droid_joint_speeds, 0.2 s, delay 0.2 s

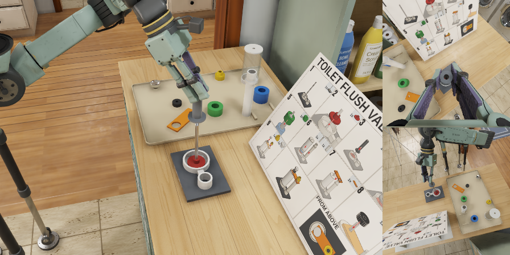R joints -19 111 60 96 90 94 -47, 695 -316 1105, 44 -32 -84, -57 -82 1, 21. Torso joints 579. Base. Camera 513 -931 1565, 19 72 -66, 97 -25 1

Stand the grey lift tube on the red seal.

[-0.02, -0.03, 0.02, 0.05, 0.02, -0.03, -0.03, 0.89, 0.000, 0.000, 0.000, 0.00]
